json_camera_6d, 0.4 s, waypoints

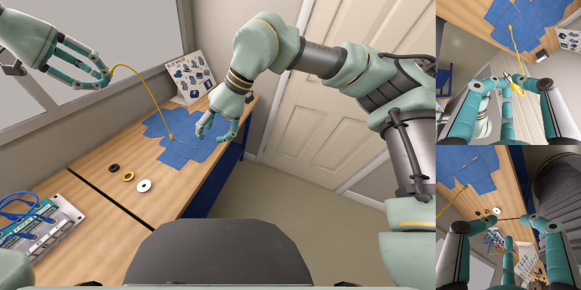R -22 -35 422, -41 63 66, 17 77 -62, 45, tips 0 -30 146, 27 16 146, -26 15 147. L -285 -163 361, 48 25 84, -67 -51 54, 6, tips 0 16 146, 5 -7 143, -6 -7 143. Base. Head 0 46. Camera 577, 0 -69 -72
{"right": {"position": [-0.022, -0.035, 0.422], "rotation": [0.896, 0.141, 0.421, 0.171, 0.766, -0.619], "gripper": 0.045, "thumb": [0.000, -0.030, 0.146], "index": [0.027, 0.016, 0.146], "middle": [-0.026, 0.015, 0.147]}, "left": {"position": [-0.285, -0.163, 0.361], "rotation": [-0.561, 0.824, 0.079, -0.671, -0.509, 0.539], "gripper": 0.006, "thumb": [0.000, 0.016, 0.146], "index": [0.005, -0.007, 0.143], "middle": [-0.006, -0.007, 0.143]}, "base": [0.000, 0.000, 0.000], "head": [0.001, 0.800]}

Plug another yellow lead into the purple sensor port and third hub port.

{"right": {"position": [-0.023, -0.035, 0.422], "rotation": [0.896, 0.140, 0.421, 0.171, 0.767, -0.619], "gripper": 0.045, "thumb": [0.000, -0.030, 0.146], "index": [0.027, 0.016, 0.146], "middle": [-0.026, 0.015, 0.147]}, "left": {"position": [-0.267, -0.167, 0.356], "rotation": [-0.591, 0.796, 0.128, -0.634, -0.557, 0.537], "gripper": 0.009, "thumb": [0.000, -0.007, 0.133], "index": [-0.014, 0.008, 0.127], "middle": [0.013, 0.007, 0.128]}, "base": [0.000, 0.000, 0.000], "head": [0.002, 0.800]}
